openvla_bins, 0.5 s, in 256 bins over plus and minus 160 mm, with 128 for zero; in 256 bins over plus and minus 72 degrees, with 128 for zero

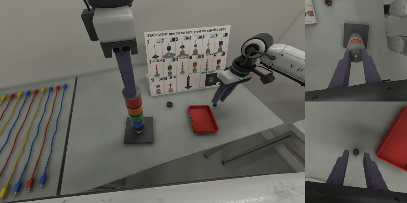R 314 -8 557, 0 62 79, -94 27 -22, 34. L -57 -41 298, 1 62 79, 23 76 -60, 25. Base. Head -5 52. Camera 481, 0 -61 -79

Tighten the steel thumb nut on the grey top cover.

128 128 128 128 128 128 67 128 128 128 128 146 151 42 128 128 128 128 128
